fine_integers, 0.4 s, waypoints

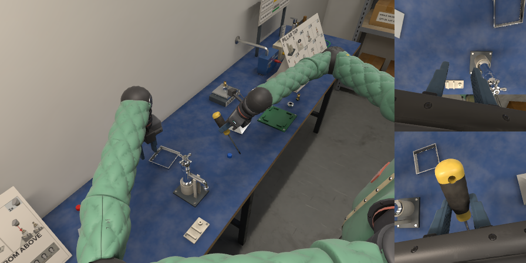R 689 -97 171, 58 13 -80, 13 -99 -6, 31. L 785 221 248, 0 0 -100, -23 -97 1, 38. Base. Camera 232 652 965, 45 -57 -68, -80 -60 -3
68936,-9707,17079,-28877,-1606,-9399,3065,78505,22077,24814,31154,-3624,-54,3835,0,0,0

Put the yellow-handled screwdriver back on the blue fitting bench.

71055,-11792,15350,-30632,4969,-6024,0,85431,29990,20811,31275,-2114,86,3834,0,2,0
